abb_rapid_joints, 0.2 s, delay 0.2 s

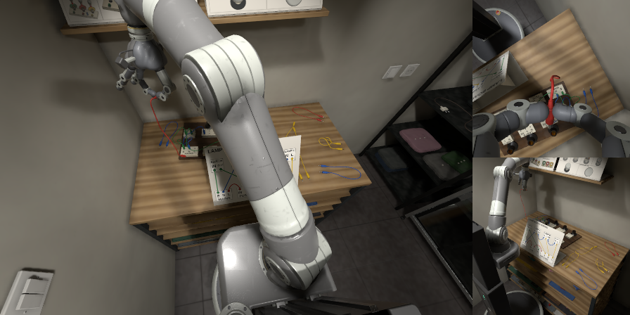R joints -32 32 -7 58 -26 116 -68, 579 324 472, -15 10 -98, 56 83 0, 3, tips 0 -15 157, 30 128 154, 0 12 159, -30 126 156. Torso joints 838. Base. Head -9 55. Camera 11 145 876, 56 -9 -82, -16 -99 0
MoveAbsJ [-31.9,32.4,-7.0,58.4,-26.2,116.0,-68.4], vmax, fine, tool0;
g_MoveTo 3.5;
Set_thumb [0.0,-15.1,157.0];
Set_index [30.3,127.8,154.0];
Set_middle [0.0,11.7,159.4];
Set_ring [-30.3,125.6,155.9];
Set_torso [837.6];
Set_base [0.0,0.0,0.0];
Set_head [-9.3,55.1];

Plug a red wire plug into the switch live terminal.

g_MoveTo 0.0;
Set_thumb [0.0,-7.0,151.9];
Set_index [30.3,128.4,153.4];
Set_middle [0.0,-1.3,152.3];
Set_ring [-30.3,125.7,155.8];
